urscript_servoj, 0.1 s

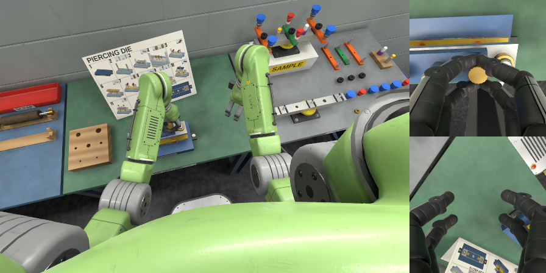R joints 5 -27 71 67 123 144 -18, 446 -233 190, 0 0 -100, -72 70 -1, 60, tips 18 -38 146, 18 38 147, -18 38 147, -18 -38 147. L joints -23 -17 62 61 130 134 -120, 448 45 153, 0 1 -100, -6 -100 -1, 0, tips 19 4 144, 18 -6 147, -18 -2 144, -18 7 146. Torso joints 845. Base. Head -13 67. Camera 89 -14 847, 38 -9 -92, -23 -97 0
servoj([0.0940, -0.4677, 1.2334, 1.1757, 2.1445, 2.5118, -0.3175]) # right
rq_move(133) # right
set_thumb([0.018, -0.038, 0.146]) # right
set_index([0.018, 0.038, 0.147]) # right
set_middle([-0.018, 0.038, 0.147]) # right
set_ring([-0.018, -0.038, 0.147]) # right
servoj([-0.3996, -0.3038, 1.0813, 1.0706, 2.2660, 2.3407, -2.1014]) # left
rq_move(255) # left
set_thumb([0.019, 0.004, 0.144]) # left
set_index([0.018, -0.006, 0.147]) # left
set_middle([-0.018, -0.002, 0.144]) # left
set_ring([-0.018, 0.007, 0.146]) # left
set_torso([0.845])
set_base([0.000, 0.000, 0.0000])
set_head([-0.2342, 1.1711])

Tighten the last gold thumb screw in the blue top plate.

servoj([0.0948, -0.4666, 1.2323, 1.1751, 2.1454, 2.5110, -0.3176]) # right
rq_move(132) # right
set_middle([-0.018, 0.039, 0.147]) # right
set_ring([-0.018, -0.039, 0.147]) # right
servoj([-0.3957, -0.3310, 1.1475, 1.0112, 2.2974, 2.3034, -2.4968]) # left
set_thumb([0.018, 0.006, 0.143]) # left
set_index([0.018, 0.000, 0.141]) # left
set_middle([-0.018, -0.002, 0.142]) # left
set_ring([-0.018, 0.002, 0.142]) # left
set_base([0.000, 0.000, -0.0001])
set_head([-0.2339, 1.1696])
